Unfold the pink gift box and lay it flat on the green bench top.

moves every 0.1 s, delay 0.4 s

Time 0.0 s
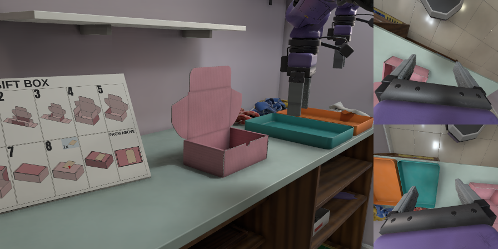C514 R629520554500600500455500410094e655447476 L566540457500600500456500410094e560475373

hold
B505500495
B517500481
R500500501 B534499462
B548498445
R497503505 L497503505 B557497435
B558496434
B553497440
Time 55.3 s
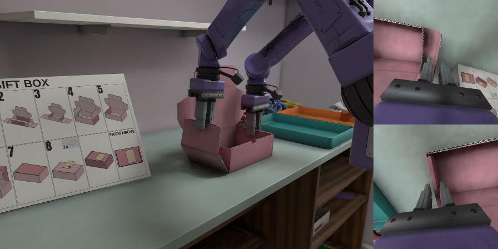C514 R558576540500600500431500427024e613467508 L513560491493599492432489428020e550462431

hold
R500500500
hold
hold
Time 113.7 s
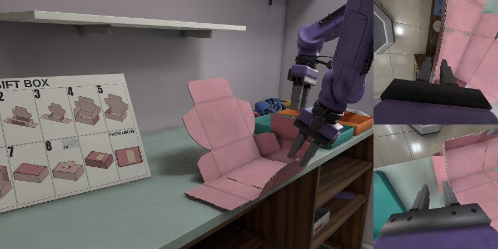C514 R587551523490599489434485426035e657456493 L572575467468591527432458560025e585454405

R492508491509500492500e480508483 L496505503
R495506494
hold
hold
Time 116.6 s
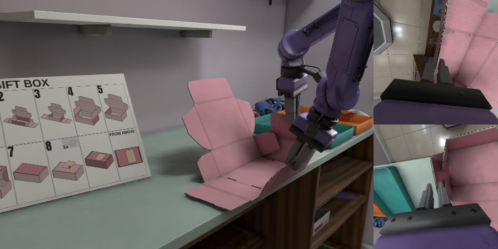C514 R583558518513598515436520426016e641460481 L570578469468591527431458559014e583456409

R501500500 L500500499500499500495
hold
hold
hold
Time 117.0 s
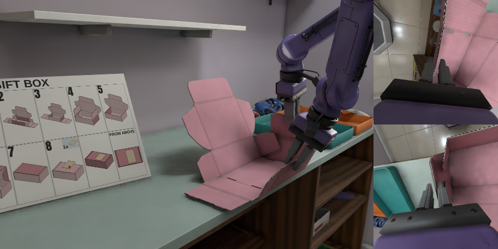C514 R583560518514598516436521426016e641461482 L570578469468591527431458559017e583456408

hold
R500500500500500500484 L501500500500500500488
hold
hold
hold
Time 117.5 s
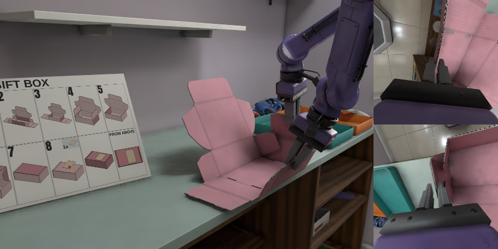C514 R583560518514598516436521426016e641461482 L570578468468591527431458559012e583456408

hold
hold
R500500501498500502500
R501499502496500504500
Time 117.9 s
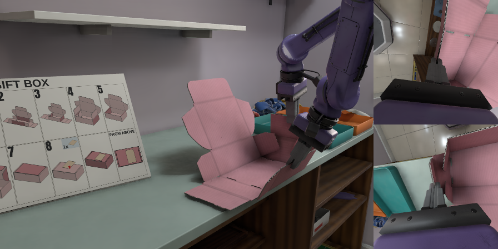C514 R583560518514598516436521426002e641461482 L570578468468591527431458559002e583456409

R503499503493501506500
R504499504491501508500
R504499504490501509500
R504498505489501510500
R504499505488501510500
R504499505488501511500
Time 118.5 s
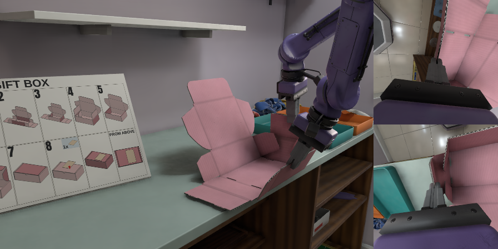C514 R584560519508599510436513425002e644460486 L570578468468591527431458559002e583456409

R504501505488500511500
R504500505488500511500
R504501505488501511500
R505501505488501511500
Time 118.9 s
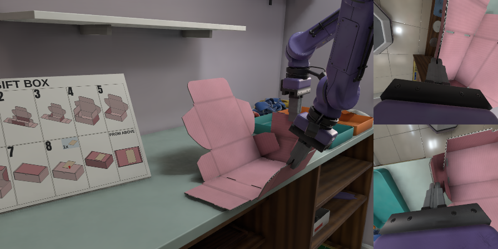C514 R585560520497600496435495424002e652459496 L570578468468591527431458559002e583456409

R505502506488501511500
R504502506488501511500
R504502506488501511500
R504501505488501511500
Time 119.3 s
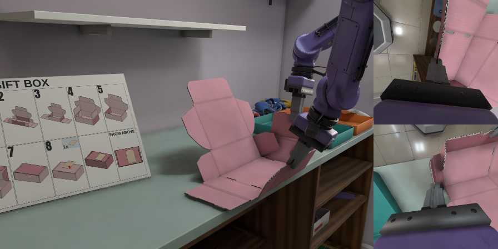C514 R587560522485597482437476426002e661461506 L570578468468591527431458559002e583456409

R503501505488501511500
R503501504489501511500
R502503504488501511500
R502504503488501511500
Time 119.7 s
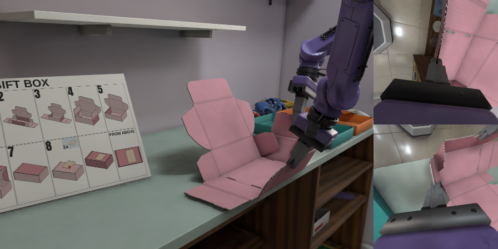C514 R588560524475592470440461430002e669467516 L570578469468591527431458559002e583456409

R502504503488501511500
R502503502488501511500 L500500500
R502502501488501511500
R501503501488501511500
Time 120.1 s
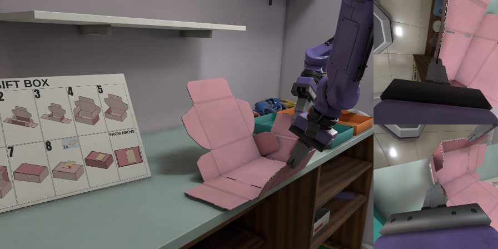C514 R589561525463582456447442438002e677474524 L570578468468591527431458559002e583456408

R500503501488501511500
R500504501488501511500
R500504500488501511500
R500503500489501510500
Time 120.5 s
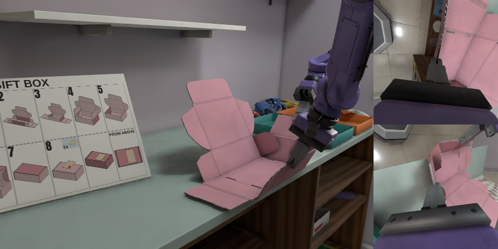C514 R590563526453570445454428447002e683483530 L570578469468591527431458559002e583456408

R499502499491501508500
R499502499493501506500
R499501500496501504500
hold
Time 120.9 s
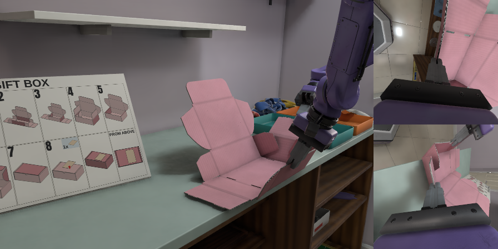C514 R590564526447557438463418457002e687492534 L570578469468591527431458559002e583456408

hold
hold
hold
hold
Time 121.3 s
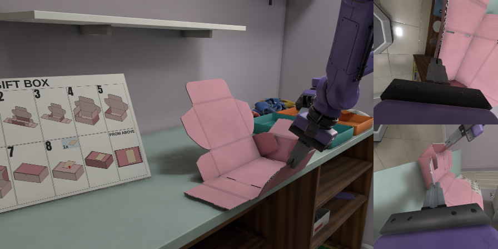C514 R590565526443549434468413463002e688495535 L570578469468591527431458559002e583456408

R499500499
hold
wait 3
R500500501501501500500
R500500502503501498500
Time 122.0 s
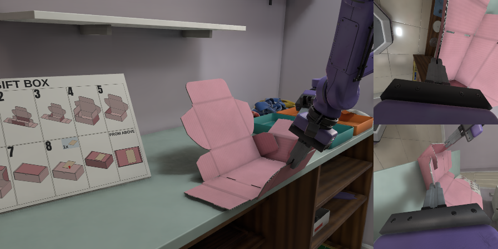C514 R590565526443549434468413464002e687495535 L570578469468591527431458559002e583456408

R501499502505501496500
R502499503507501495500 L500500500
R502498503508501494500
R503497504509501493500 L500499500501500499500
R503495504509501492500 L500497500
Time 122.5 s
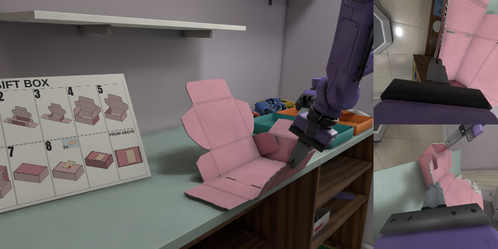C514 R590565526444551435466414462002e687494535 L570578469468591527431458559002e583456409

R503493505509501492500 L500496499502500498500
R503491505509501493500 L500494498503500497500
R503489506508501495500 L499493497504500497500
R505487506503501499500 L498490497505500496500
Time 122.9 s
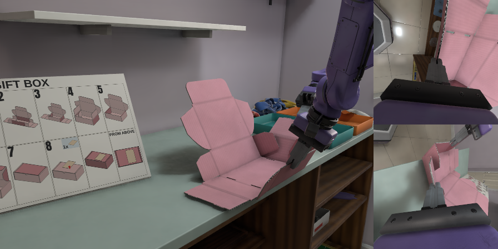C514 R591563528449563441458422453002e686488532 L570577469469591528431458559002e583456408

R506486507498501504500 L497488497506500495500
R507487508494501507500 L497487496506500494500
R507490508492501508500 L497487497506500494500
R507492507492501508500 L498488496505500495500e485496478
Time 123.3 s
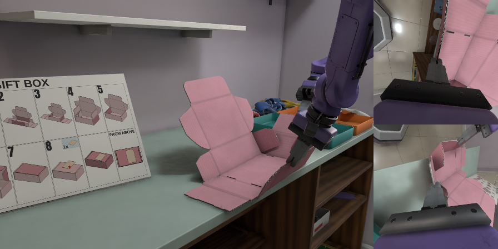C514 R592560529454570446454428447002e685482529 L569575468471590531429458557002e583455405

R506493506492501508500 L498489496505500495500e481499477
R505493505492500509500 L497490496505500495500e478501477
R503494505491500509500 L497490496506500495500e478502476
R503494504491501509500 L497491496505500495500e478504476
